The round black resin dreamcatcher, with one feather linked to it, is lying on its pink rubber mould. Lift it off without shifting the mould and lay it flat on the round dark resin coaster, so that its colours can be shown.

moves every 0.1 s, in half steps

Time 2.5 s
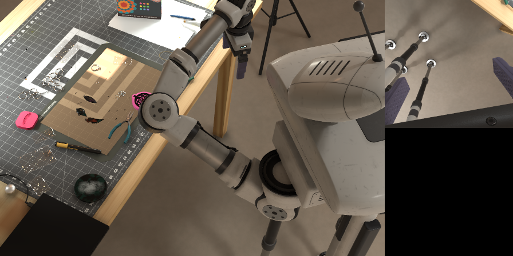C554 R545838557500600500472500596110e494811489

R500500500500500500496
R488506501500504500500
R468516503500510500489e489508484
R446528509500514500500
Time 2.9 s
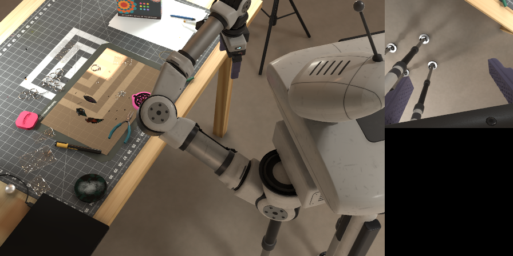C554 R540841558500600500476500597099e493812487

R433534514500520500491e485504469
R422540518500526500500e486502467
R410542521500528500491
R406550524500530500500e483532484
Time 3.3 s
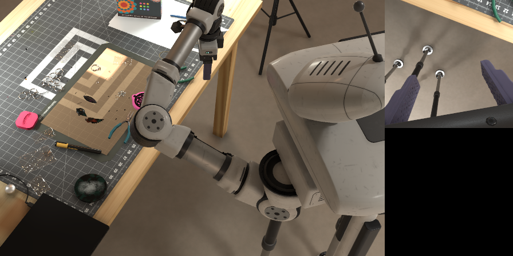C554 R523849562500600500495501600081e490814482

R409558523500530500491e487518481
R410562519502530501500
R409566516502530501496
R411572517500530500500
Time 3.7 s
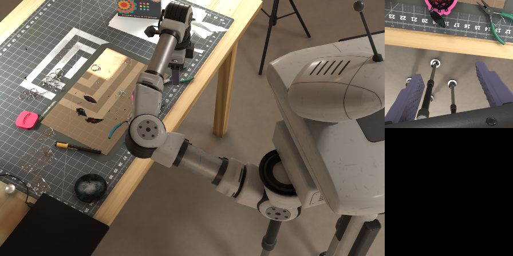C554 R504863566501600500517500599068e487821479

R417572520499532502500
R421574520501532503500
R422578518502530501500
R432580511502528501500
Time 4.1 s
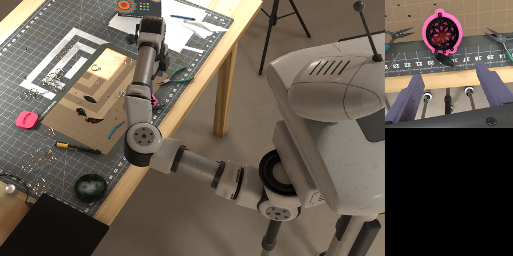C554 R487879569501600500539500592068e485831479

R448576508502524501500
R468566503499516502500
R482556501499508502500
R492540503
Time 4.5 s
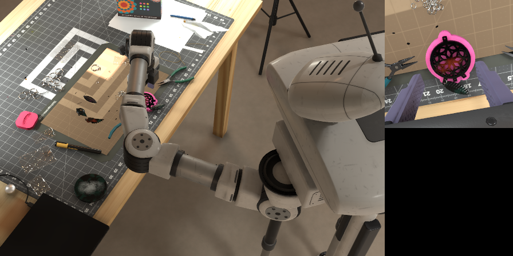C554 R481893570500600499548501588068e484838480

R497526503
R501514503
hold
R500500500
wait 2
R499502502
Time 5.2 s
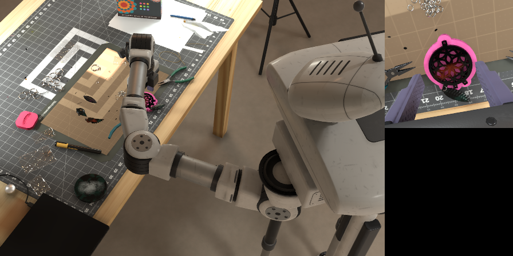C554 R480895570500600500548500588068e484840480

R498504505
R498506505
R497506503
R497508501
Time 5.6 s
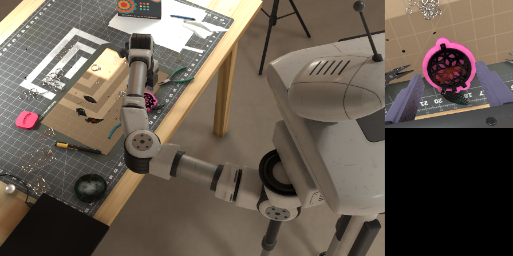C554 R480896571500600500548500588068e484840481

R497510501
R499510502
R499510502
R500508500
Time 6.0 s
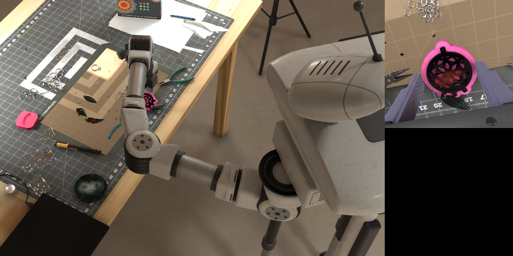C554 R480898571500600500548500588068e484841481

hold
R502502501
R502504501
hold
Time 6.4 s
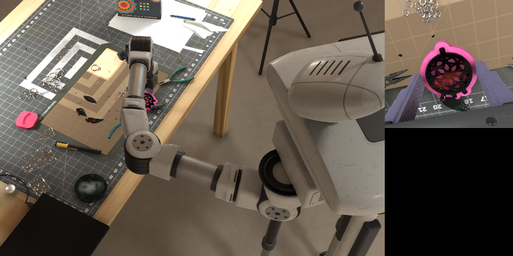C554 R480899571500600500548500588068e484842481

R500504500
hold
R500502500
R500500500
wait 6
R501498498500500500488
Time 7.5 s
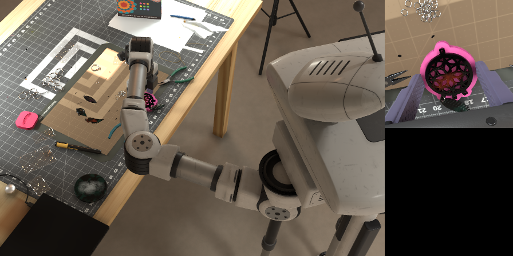C554 R480900571500600500548500588068e484842481

hold
hold
hold
hold
hold
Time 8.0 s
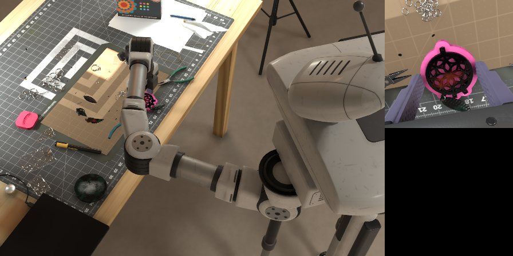C554 R480899571500600500548500588067e484842481

hold
hold
R500500500500500500493
hold
hold
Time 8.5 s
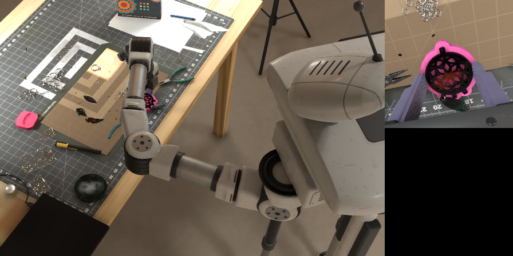C554 R480899571500600500548500588060e484842481

R498490499
R497476501
R498454499
R500438496500498500500
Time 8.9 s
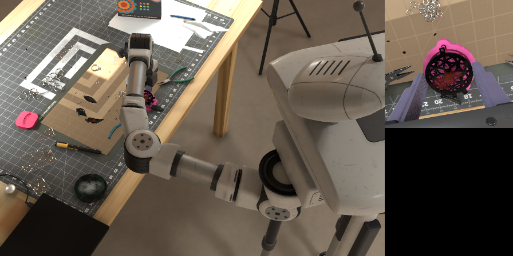C554 R480894571500600500548500588060e484839481

R496432480500490500500
R490438463500480500500
R486458448500470500500
R484476443500464500500
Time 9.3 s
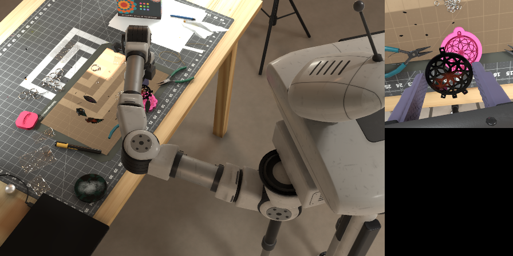C554 R478882564499600500535500594060e483833474

R484490438499462497500
R485494436499462497500
R483500435500462500500
R482504437500462500500
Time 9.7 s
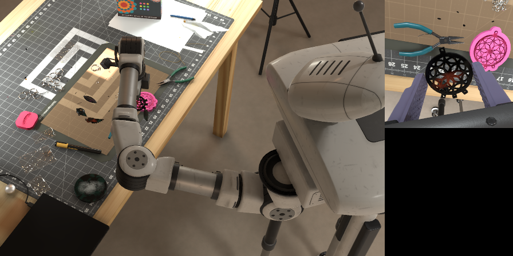C554 R474880551500600500508500600060e481831461

R479506438498462499500
R479506438498460499500
R479508438500460500500
R478510437500462500500
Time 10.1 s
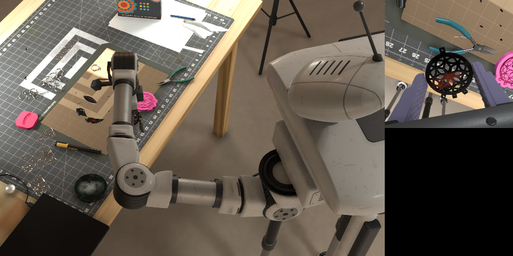C554 R470882538500600500479500598060e481831448

R477512439500462500500
R476512441500462500500
R474512440500462500500
R473514438498462499500
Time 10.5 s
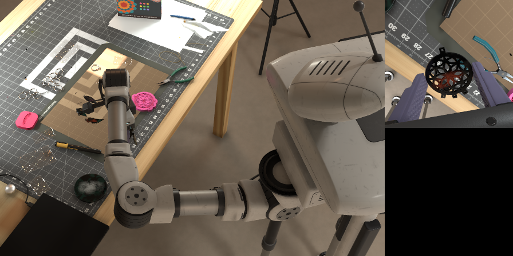C554 R465884525500600500453500588060e482832436

R473514438498462499500e510512448
R474514440500462500500
R468512444500462500500
R465512447500462500500
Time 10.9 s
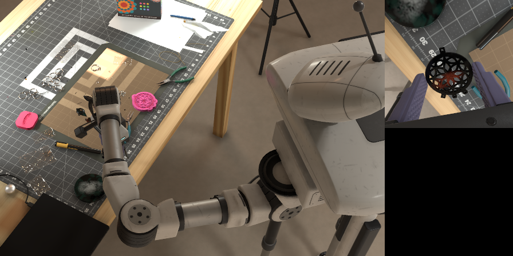C554 R460887514500600500433500574060e484834426

R465512451500464500500
R468512455500468500500
R468514455500480500500
R466518454
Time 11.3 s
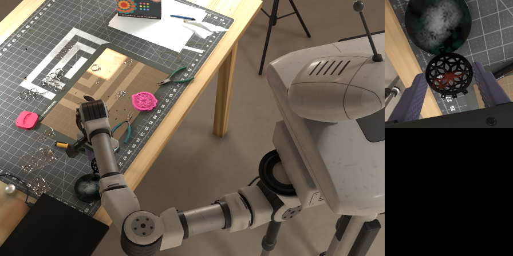C554 R452890502500600500416500554060e487835419

R467522457
R472524464
R478520471
R482518477
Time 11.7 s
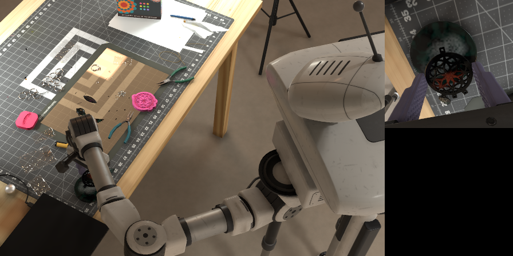C554 R446894495500600500416500554060e488838414

R488516484
R492514488
hold
hold
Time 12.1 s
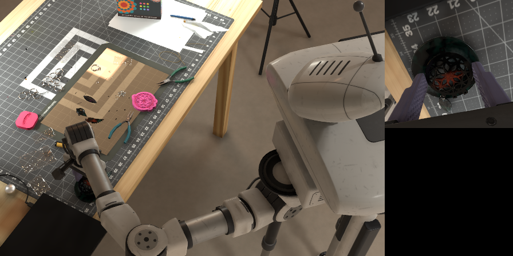C554 R444897491500600500416500554060e489839413

hold
R500502500
R500506500
R500510500
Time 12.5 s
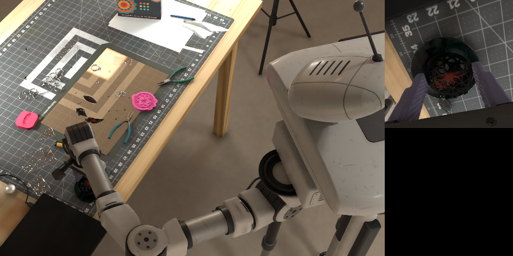C554 R444898491500600500416500554060e489839413

R502512501
R501510498
R499506497
R498504499
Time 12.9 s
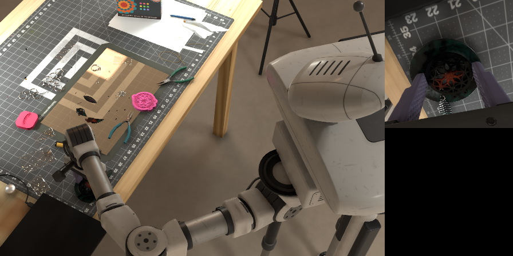C554 R444900491500600500416500554060e489840413

R500504500
R502504501
R500500500
R500500500
hold
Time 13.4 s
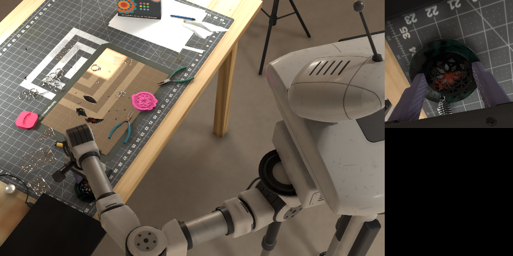C554 R444900491500600500416500554060e489840413

hold
hold
hold
R500500500500500500516
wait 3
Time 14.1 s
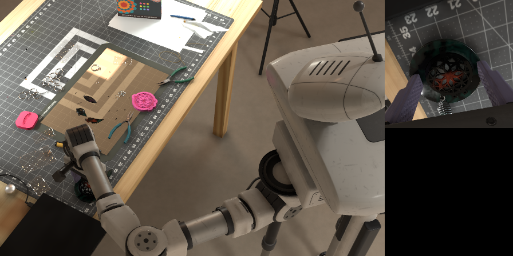C554 R444900491500600500416500554076e489840413

hold
hold
R500492500
R500478500
R499456502
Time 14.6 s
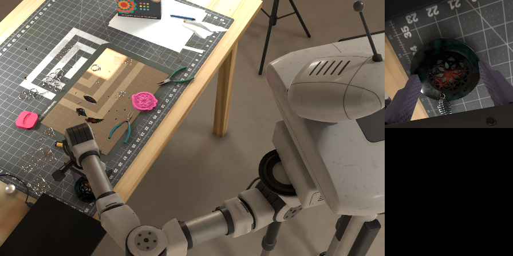C554 R444898491500600500416500554076e489839413

R499432502
R499416502
R502410501
R502420501
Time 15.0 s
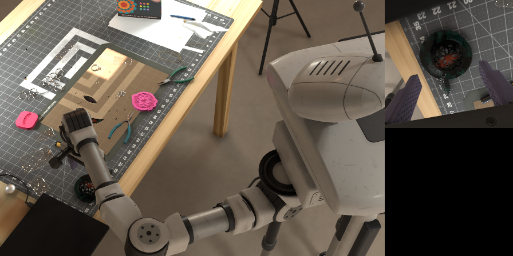C554 R444882491500600500416500554076e489831414

R500442500
R498466499
R498486499
R500496500
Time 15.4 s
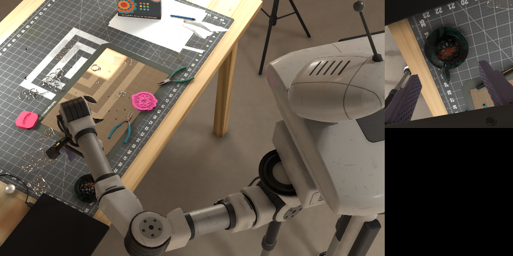C554 R444873491500600500416500554076e490827414

hold
hold
hold
hold
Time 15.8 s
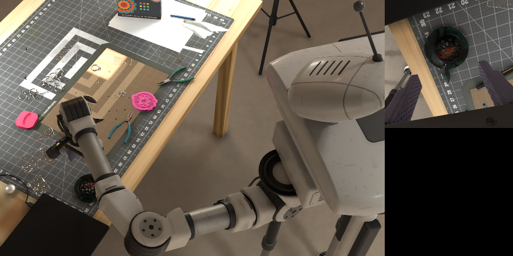C554 R444873492500600500416500554076e490827415

hold
hold
hold
hold
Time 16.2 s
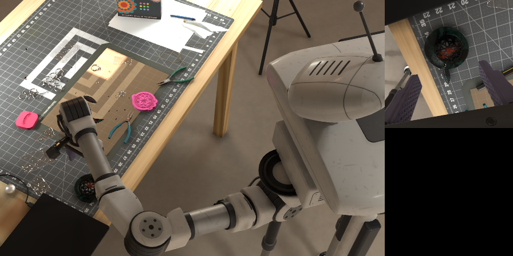C554 R444873492500600500416500554076e490827414

done
